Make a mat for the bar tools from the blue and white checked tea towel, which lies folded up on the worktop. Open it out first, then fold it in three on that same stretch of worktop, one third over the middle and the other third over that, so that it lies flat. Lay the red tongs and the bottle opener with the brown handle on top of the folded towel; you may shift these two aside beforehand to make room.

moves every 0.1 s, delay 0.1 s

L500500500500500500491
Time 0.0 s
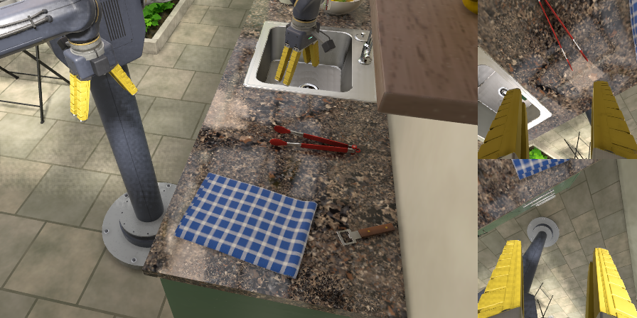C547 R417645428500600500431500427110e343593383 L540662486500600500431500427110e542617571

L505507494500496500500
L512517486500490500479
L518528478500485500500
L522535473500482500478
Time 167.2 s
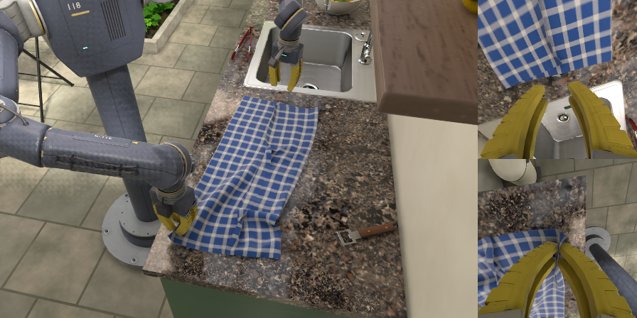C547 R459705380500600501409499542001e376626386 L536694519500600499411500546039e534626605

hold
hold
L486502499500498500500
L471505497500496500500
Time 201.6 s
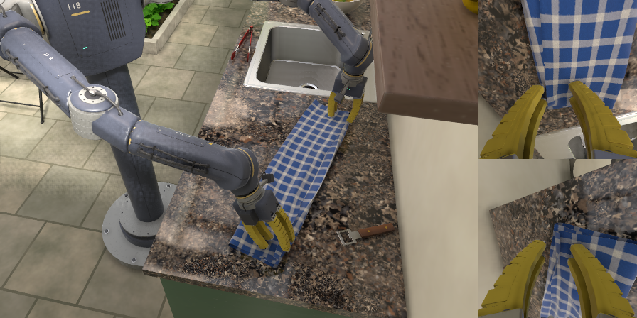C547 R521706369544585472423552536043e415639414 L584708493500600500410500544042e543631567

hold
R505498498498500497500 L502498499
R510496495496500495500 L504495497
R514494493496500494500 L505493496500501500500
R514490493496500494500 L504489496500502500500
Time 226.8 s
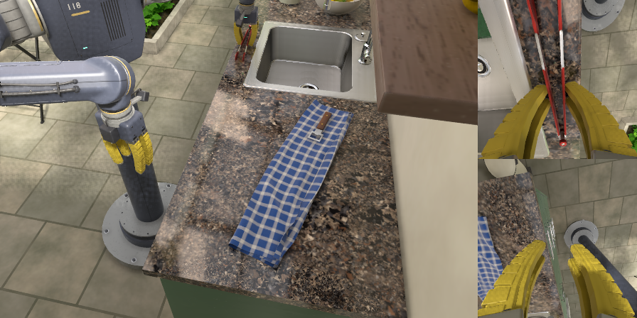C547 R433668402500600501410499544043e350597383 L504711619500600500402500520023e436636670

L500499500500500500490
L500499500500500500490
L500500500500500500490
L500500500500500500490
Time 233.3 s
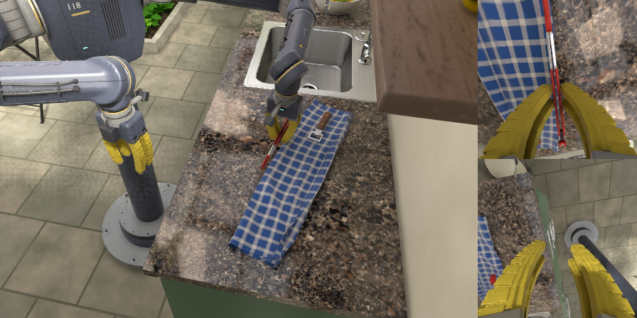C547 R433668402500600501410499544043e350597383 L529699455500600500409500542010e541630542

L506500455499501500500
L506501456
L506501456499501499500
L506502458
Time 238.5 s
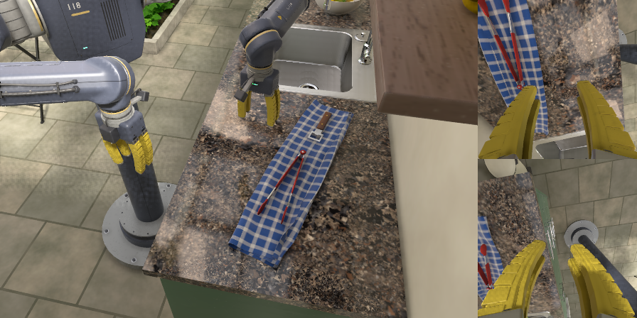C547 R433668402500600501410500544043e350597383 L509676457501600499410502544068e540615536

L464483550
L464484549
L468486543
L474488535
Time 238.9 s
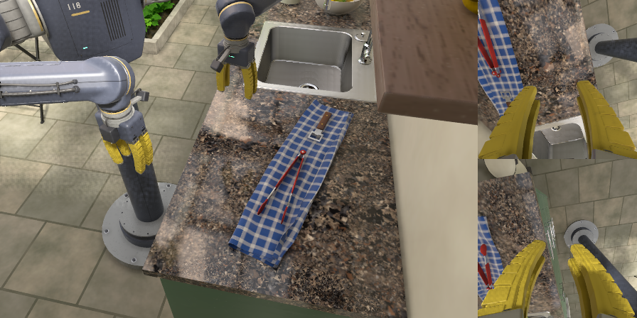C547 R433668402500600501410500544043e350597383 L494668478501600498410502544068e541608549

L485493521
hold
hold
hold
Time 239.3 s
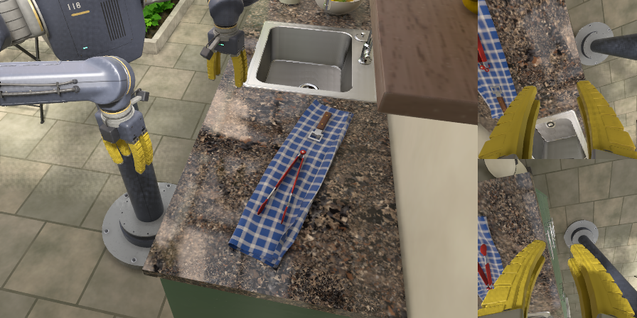C547 R433668402500600501410499544043e350597383 L488666485501600499410501544068e541604553

hold
L500500500
hold
hold
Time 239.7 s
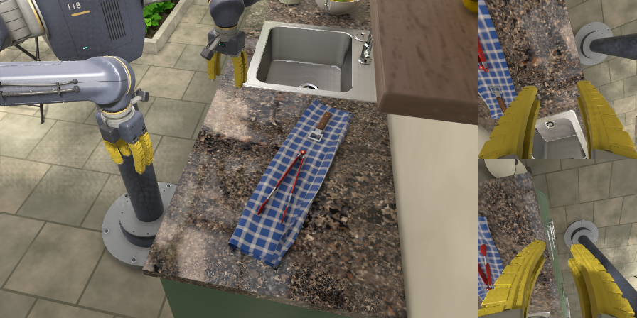C547 R433668402500600501410499544043e350597383 L488666485500600500410500544068e541604553

hold
hold
hold
hold
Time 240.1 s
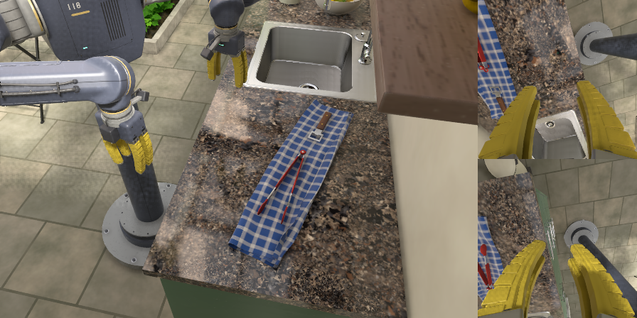C547 R433668402500600501410499544043e350597383 L488666485500600500410500544068e541604553

done
